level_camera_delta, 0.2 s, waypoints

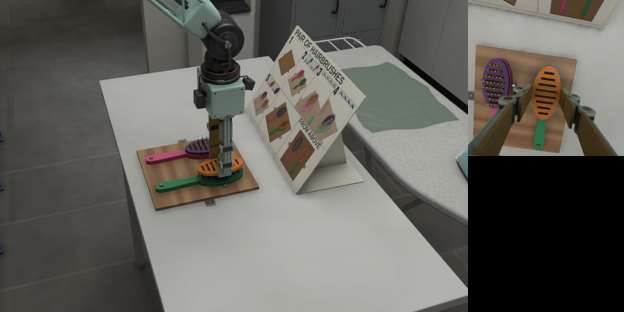R -26 829 1088, -1 100 0, 33 1 -95, 60. Base. Camera 1779, 1 60 80, 100 -1 0

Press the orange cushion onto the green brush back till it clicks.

R500506500500500500490 B500500500
